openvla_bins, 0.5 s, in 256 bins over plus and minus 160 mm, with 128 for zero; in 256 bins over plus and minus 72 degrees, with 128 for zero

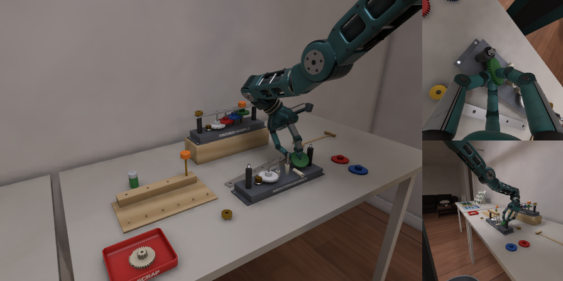R 264 43 864, 34 92 -17, -74 15 -65, 2, tips 0 -6 152, 13 7 153, -6 4 152. Base. Camera 1257, -3 -92 -40

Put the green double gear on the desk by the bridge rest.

125 118 128 128 128 128 9 128 128 128 128 128 128 128 128 128 128 128 128
